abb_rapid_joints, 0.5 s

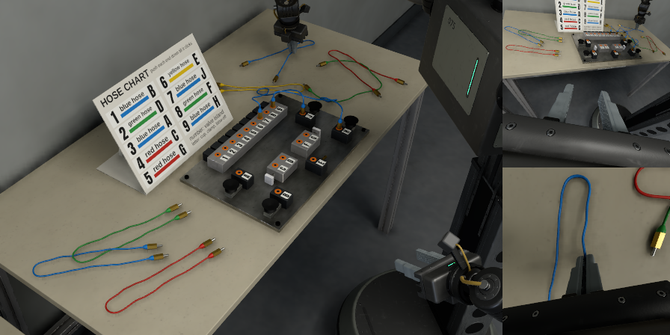R joints 71 70 -119 51 -56 6 30, 307 -794 36, -20 -23 -95, -76 65 0, 3. L joints 128 101 -122 111 -58 44 -132, 385 435 329, 30 -81 -50, -94 -34 0, 40. Torso joints 870. Base. Camera 825 1119 1232, -14 -73 -67, -98 18 1
T_ROB_R: MoveAbsJ [70.9,70.3,-119.0,51.1,-56.1,6.4,29.7], vmax, fine, tool0;
T_ROB_R: g_MoveTo 2.6;
T_ROB_L: MoveAbsJ [128.0,100.9,-121.9,111.0,-57.6,43.9,-132.5], vmax, fine, tool0;
T_ROB_L: g_MoveTo 40.5;
Set_torso [870.1];
Set_base [0.0,0.0,0.0];

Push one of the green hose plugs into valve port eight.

T_ROB_R: MoveAbsJ [69.7,69.4,-119.5,46.8,-55.2,9.1,27.5], vmax, fine, tool0;
T_ROB_R: g_MoveTo 0.0;
